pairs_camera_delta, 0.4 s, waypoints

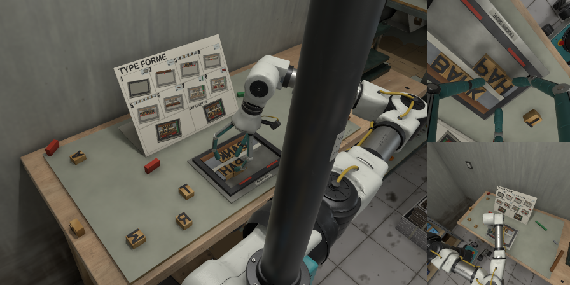R 55 53 1099, -23 71 67, -55 47 -69, 59, tips 0 -33 199, 29 17 200, -35 20 199. Base. Camera 854, 5 -74 -67

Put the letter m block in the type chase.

position x=-66 y=+36 z=-45 rotation rx=+1.1 ry=-12.2 rz=-14.5 grip=-3 thumb thumb_x=+0 thumb_y=-1 thumb_z=+0 index index_x=+0 index_y=+1 index_z=+0 middle middle_x=+4 middle_y=-3 middle_z=+0 | base forward=+0 left=+0 turn_left=+0.0
